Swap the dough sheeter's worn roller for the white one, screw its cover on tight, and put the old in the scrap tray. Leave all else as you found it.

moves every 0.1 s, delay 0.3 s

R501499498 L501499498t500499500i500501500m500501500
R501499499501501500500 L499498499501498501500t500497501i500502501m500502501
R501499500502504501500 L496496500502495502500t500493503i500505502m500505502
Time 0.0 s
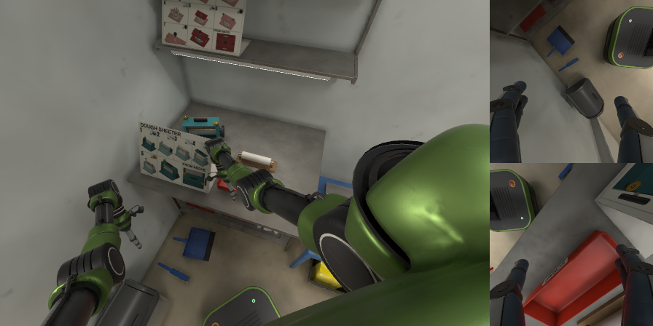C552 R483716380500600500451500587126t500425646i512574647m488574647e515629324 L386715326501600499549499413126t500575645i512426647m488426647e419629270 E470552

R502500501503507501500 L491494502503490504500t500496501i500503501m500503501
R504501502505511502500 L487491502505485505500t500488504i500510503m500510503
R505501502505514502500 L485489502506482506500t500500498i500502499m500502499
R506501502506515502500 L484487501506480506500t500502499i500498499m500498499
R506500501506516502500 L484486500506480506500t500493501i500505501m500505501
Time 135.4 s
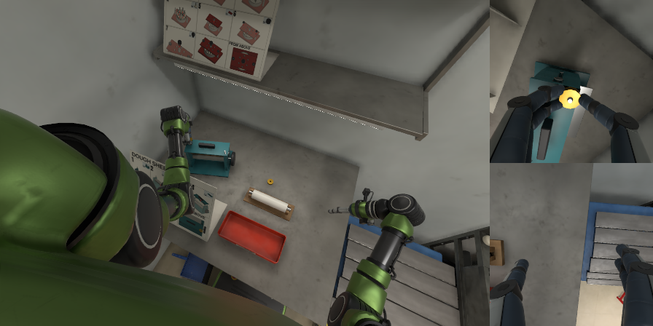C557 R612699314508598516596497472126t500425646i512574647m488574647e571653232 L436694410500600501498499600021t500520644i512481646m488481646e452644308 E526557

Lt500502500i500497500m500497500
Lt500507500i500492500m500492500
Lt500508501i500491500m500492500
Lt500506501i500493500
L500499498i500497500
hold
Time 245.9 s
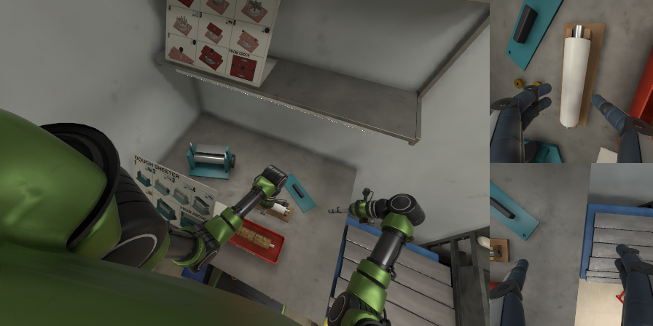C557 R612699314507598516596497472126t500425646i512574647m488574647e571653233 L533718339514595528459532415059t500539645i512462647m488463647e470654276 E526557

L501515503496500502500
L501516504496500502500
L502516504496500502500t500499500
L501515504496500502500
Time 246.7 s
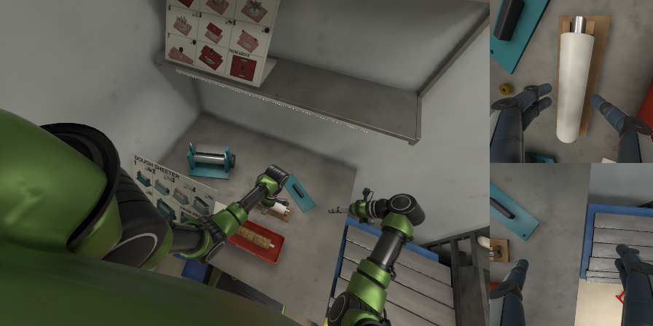C557 R612699314507598516596497472126t500425646i512574647m488574647e571653233 L534727341510597521457523413057t500538645i512463647m488463647e476652283 E526557

hold
hold
Lt500496500i500504500m500504500
Lt500495500i500505500m500505500
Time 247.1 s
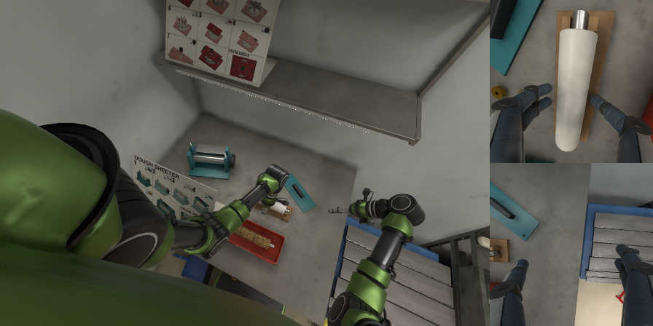C557 R612699314507598516596497472126t500425646i512574647m488574647e571653233 L534729342510598519457521412057t500537645i512463647m488463647e478651285 E526557

Lt500495500i500505500m500505500
Lt500495500i500505500m500505500
Lt500495500i500505500m500505500
Lt500495500i500505500m500506500
Lt500501500i500506500m500506500
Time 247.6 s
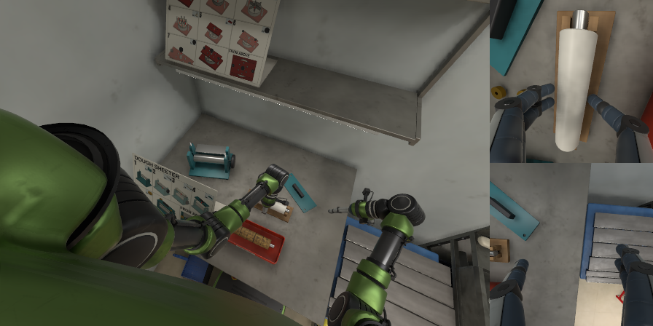C557 R612699314507598516596497472126t500425646i512574647m488574647e571653233 L534729342510598519457521412047t500532645i512468647m488468647e478651285 E526557

Lt500501500i500502500m500501500
Lt500485496i500510497m500511497
Lt500470489i500520493m500521493
Lt500462482i500529489m500529489
Lm500529489
Li500530489m500530488
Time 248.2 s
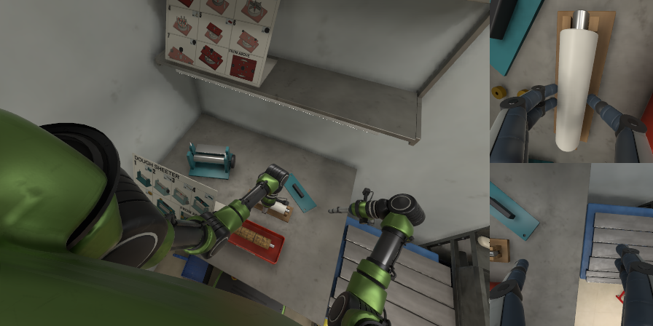C557 R612699314507598516596497472126t500425646i512574647m488574647e571653233 L534729342510598519457521412039t500529645i512473647m488473647e477651284 E526557

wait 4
L499498500
hold
hold
L499496499
L499494499
L499491499501500499500
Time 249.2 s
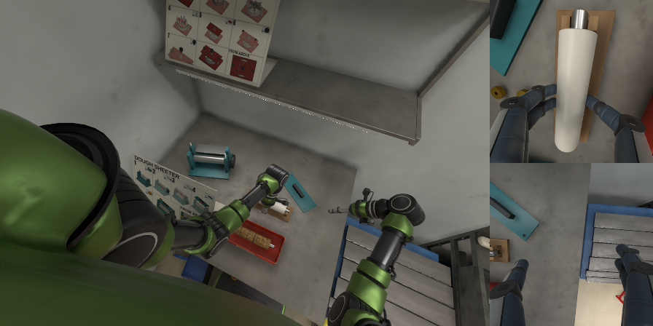C557 R612699314507598516596497472126t500425646i512574647m488574647e571653233 L534729342510598519457521412037t500527644i512473646m488473647e478651285 E526557

L499489498502500499500
L499486498504500498500
L499482498505500498500
L499480499506500497500
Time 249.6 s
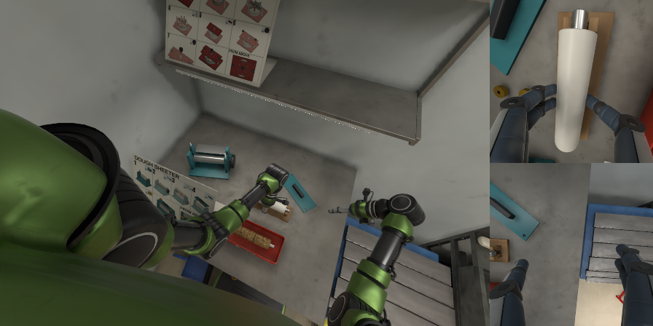C557 R612699314507598516596497472126t500425646i512574647m488574647e571653232 L534728342510598519457522412037t500527644i512473646m488473647e477651284 E526557

L499478499507500497500
L498474498509500496500
L497468500511500495500
L492467504511499495500
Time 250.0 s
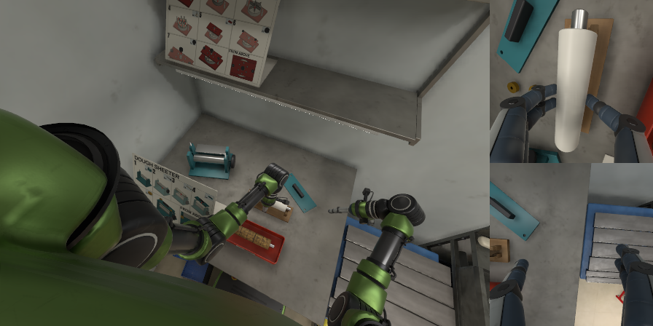C557 R612699314507598516596497472126t500425646i512574647m488574647e571653233 L534722341513596525458528414037t500527644i512473646m488473647e474653281 E526557

L487469510510498496500
L482473515508497496500
L479476519507497497500
L476478522507496497500
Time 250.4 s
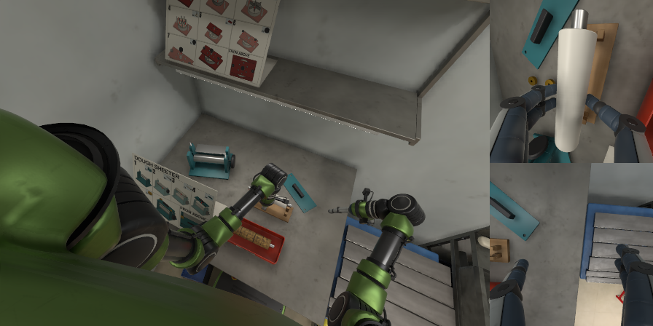C557 R612699314507598516596497472126t500425646i512574647m488574647e571653233 L532711343518591538461542418037t500527644i512473646m488473647e468654274 E526557

L476479523507496498500
L475479523506496498500
L475479522506496498500
L475478522506496498500
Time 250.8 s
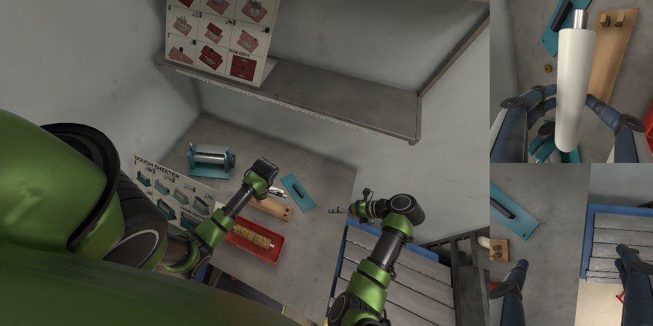C557 R612699314507598516596497472126t500425646i512574647m488574647e571653233 L525703351520587545466550420037t500527644i512473646m488473647e465654272 E526557

L476478522507496498500
L475478523507496498500
L475478523507496498500
L474479523506496498500
